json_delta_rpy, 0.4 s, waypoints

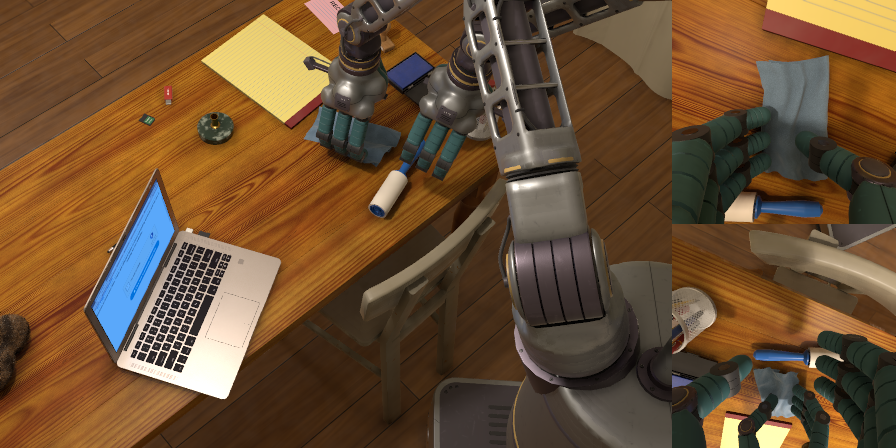R 585 328 122, 7 14 -99, -93 38 -1, 89, tips 0 -60 232, 37 58 234, 0 57 235, -37 58 235. L 657 501 38, 0 1 -100, 92 -40 -1, 34, tips 0 31 231, 37 -30 234, 0 -31 234, -37 -31 234. Camera -635 497 1679, 54 2 -84, 6 -100 2

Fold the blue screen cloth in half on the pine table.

{"right": {"position": {"x": 0.0, "y": -0.3, "z": 0.0}, "thumb": {"thumb_x": 0.0, "thumb_y": -0.6, "thumb_z": 0.1}, "index": {"index_x": 0.0, "index_y": 0.4, "index_z": 0.0}, "middle": {"middle_x": 0.0, "middle_y": 0.4, "middle_z": 0.1}, "ring": {"ring_x": 0.0, "ring_y": 0.4, "ring_z": 0.0}}, "left": {"position": {"x": 1.5, "y": -1.6, "z": -13.1}, "rotation": {"roll": -0.1, "pitch": -0.2, "yaw": 0.0}, "grip": 0.15, "thumb": {"thumb_x": 0.0, "thumb_y": -2.1, "thumb_z": -0.4}, "index": {"index_x": 0.0, "index_y": 2.0, "index_z": -0.3}, "middle": {"middle_x": 0.0, "middle_y": 1.4, "middle_z": 1.0}, "ring": {"ring_x": 0.0, "ring_y": 1.0, "ring_z": 0.7}}}
